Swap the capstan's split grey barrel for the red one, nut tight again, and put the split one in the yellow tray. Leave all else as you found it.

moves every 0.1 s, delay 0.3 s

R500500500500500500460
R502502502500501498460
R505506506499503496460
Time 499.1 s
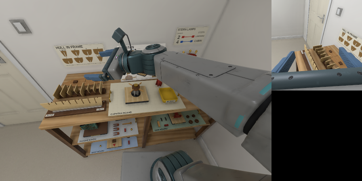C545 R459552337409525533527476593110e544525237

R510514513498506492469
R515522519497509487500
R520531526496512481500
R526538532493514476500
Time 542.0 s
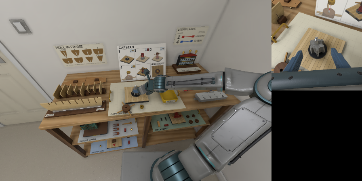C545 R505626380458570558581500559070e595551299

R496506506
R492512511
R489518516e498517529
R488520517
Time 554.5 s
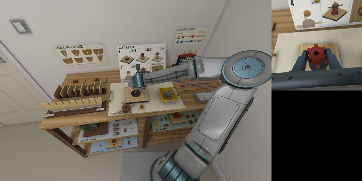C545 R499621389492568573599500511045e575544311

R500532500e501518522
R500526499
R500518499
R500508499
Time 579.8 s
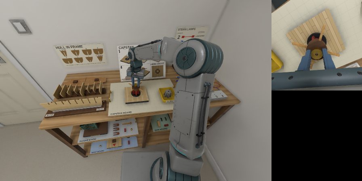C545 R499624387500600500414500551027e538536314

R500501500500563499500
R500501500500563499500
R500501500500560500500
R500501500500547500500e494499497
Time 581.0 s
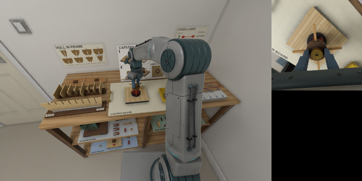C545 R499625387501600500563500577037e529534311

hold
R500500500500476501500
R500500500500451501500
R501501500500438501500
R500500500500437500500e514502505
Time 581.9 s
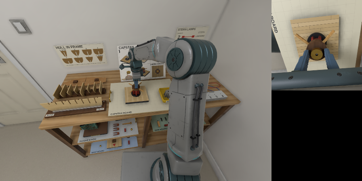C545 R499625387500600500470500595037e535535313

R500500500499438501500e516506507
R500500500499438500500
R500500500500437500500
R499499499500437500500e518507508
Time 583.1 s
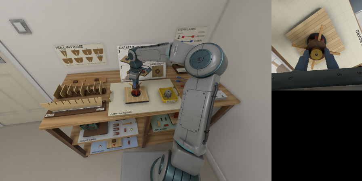C545 R500625387500600500484500401037e554544322

R501500501500437500500
R500500500500437500500e517519513
R500500500500438500500
R500501500500440500500
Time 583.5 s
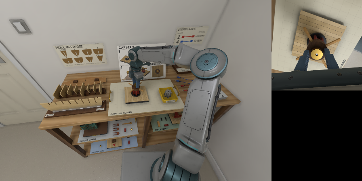C545 R499625387500600500567500425037e562550327

R500500499500453500500e511517509
R500500500500469500486
R500500500500485500500
hold
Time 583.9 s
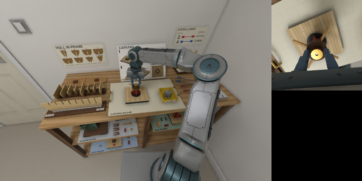C545 R499625387500600500600500497037e567558332

hold
R500500500500505500500
R500500500500525500500
R500500500500547500500
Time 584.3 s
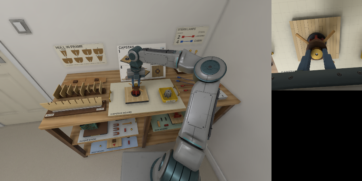C545 R499625387500600500599500510028e568559333

R500500500500560500500e487481489
R500500500500563500500
R500500500500563499500
R500500500500563499500e483482488
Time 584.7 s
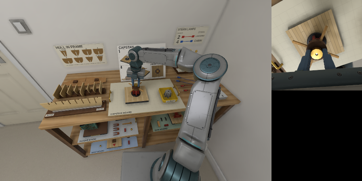C545 R499625387500600500590500456028e565554329

R500500500500563499500
R500500500500563500500
R500500500500562500500
R500500500500562500500e483488490
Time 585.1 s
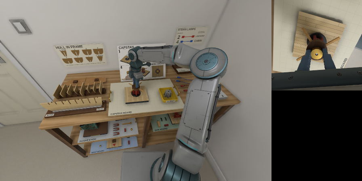C545 R499625387500600500522500403028e558547324

R500500500500563499500
R500500499500563499500
R500500499500563500500
R500500499500563500500e485492493
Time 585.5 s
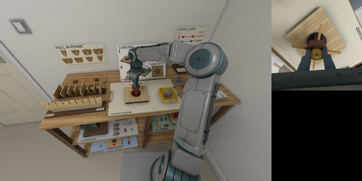C545 R499625387500600500438500421028e550541320

R500500499500562500500
R500500500500562500500
R500500500500563500500
R500500500500563500500
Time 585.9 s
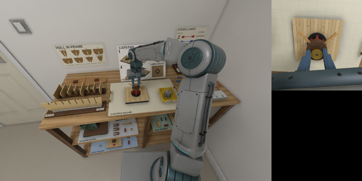C545 R499625387500600500400500498027e543538316

R500500500500563500500e488497495
R500500500500562499500
R500500500500562499500
R500500500500563500500
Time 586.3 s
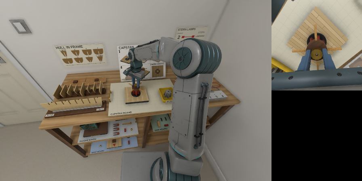C545 R499625387500600500436500577027e537535314

R500500500500563500500
R500500500500560500500
R500500500500547499500e494499498
R500500500500531499514
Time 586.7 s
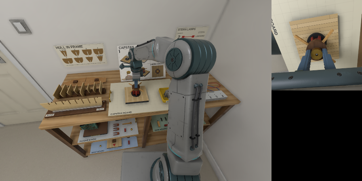C545 R499625387500600500519500598027e531534312

R500500500500515500510
hold
hold
hold
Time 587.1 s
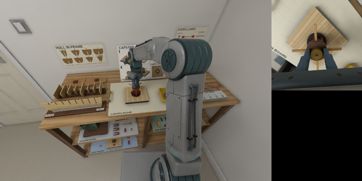C545 R499625387500600500563500578037e529534311

hold
R500500500500475500500
R500500499500451500500
R501500500500438500500
R500500500500437500500
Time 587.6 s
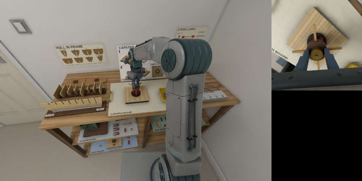C545 R499625387500600500562500579037e530534311

R500500500500437500500e514504506
R500500500499438500500
R501500500499438500500
R500500500500437501500
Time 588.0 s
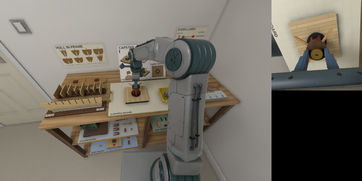C545 R499625387500600501480500598037e534535313

R500500499500437501500
R500500500500437500500e516506508
R500501501500437500500
R500500500500438500500
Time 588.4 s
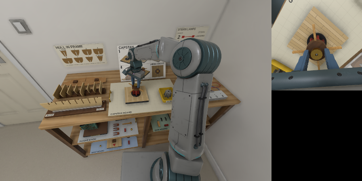C545 R499625387500600500411500546037e540536315

R500500500499438500500
R499500500500437500500e518510510
R500500500500437500500
R501500500500437500500
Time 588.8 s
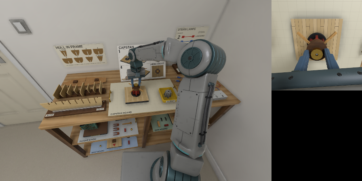C545 R499625387500600500408500461037e546539318

R500500500500437500500e519513511
R500501500500438500500
R500500500500438500500
R499500500500437500500e518517513
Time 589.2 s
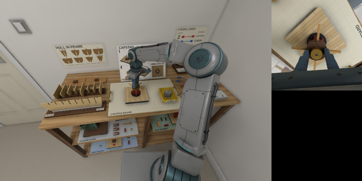C545 R499625387500600500473500404037e554544322

R500500500500437500500
R501500500500438500500
R500500500500438500500e516521513
R500500500500440500500
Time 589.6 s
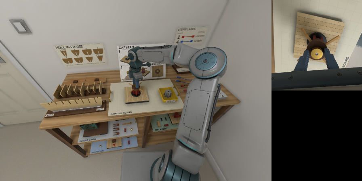C545 R499625387500600500558500419037e562550327

R500500500500453500500
R500500499500469500486
R500500500500485500500
hold
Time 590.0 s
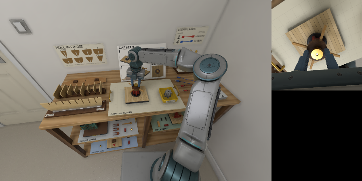C545 R499625387500600500600500490037e567558332

hold
R500500500500504500500
R500500500500525500500e495494497
R499500500500548500500
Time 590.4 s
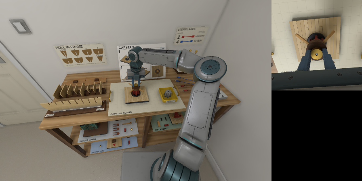C545 R499625387500600500599500510028e568559332

R500500500500560500500
R500500500500562500500
R500500500500563500500e484482489
R500501500500563500500
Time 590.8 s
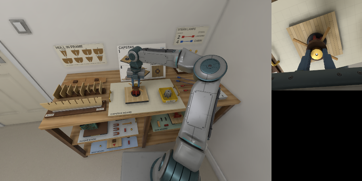C545 R499625387500600500594500466028e564554329

R500501500500563500500
R500501500499563499500
R500501500499562499500e482487490
R500500500500562499500
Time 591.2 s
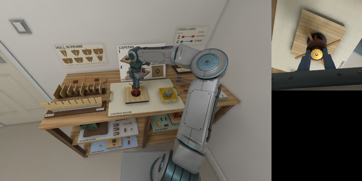C545 R499625387500600500533500406028e558546324

R500500500500563500500
R500500500500563500500e483490491
R500500499500563500500
R500500499500563499500
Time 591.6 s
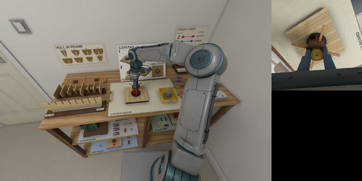C545 R499625387500600500448500415028e550541320

R500500499500563499500
R500500499500562499500e486495494
R500501499500562500500
R500501499500563500500
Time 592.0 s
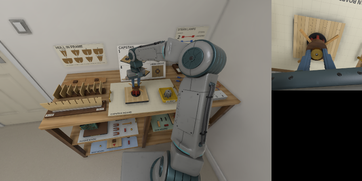C545 R499625387500600500401500487028e542537316

R500501499500563500500
R500500500500563500500
R500500500500562499500
R500500500500562499500e490498497
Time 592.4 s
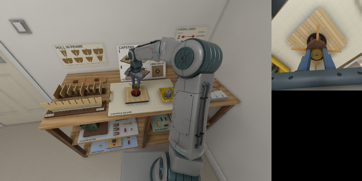C545 R499625387500600500428500569028e537535314

R500500500500563500500
R500500500500560500500
R500500500500547500500
R500500500500531500515
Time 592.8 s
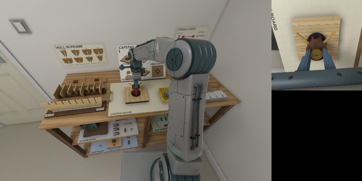C545 R499625387500600500508500600028e532534312

R500500500500515500510
R500500500500505500500
hold
hold
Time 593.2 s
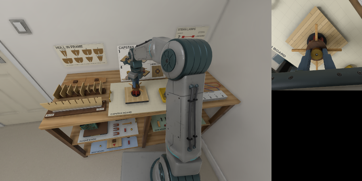C545 R499625387500600500562500578043e529534311

hold
R500500500500477500500
R500500500500454500500
R501500500500442500500
R500500500500441500500e514502505
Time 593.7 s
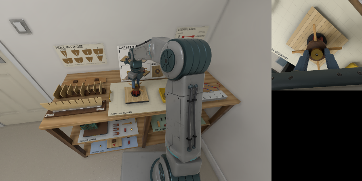C545 R499625387500600500562500579038e529534311

R500500500500441500500
R500500500499442500500
R500500499499442500500
R500500500500441501500
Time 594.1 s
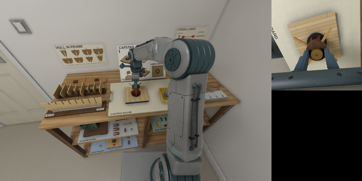C545 R499625387500600500486500599038e534535313

R501500500500441501500e515504506
R500500500500441500500
R500500500500442500500
R500500500500442500500
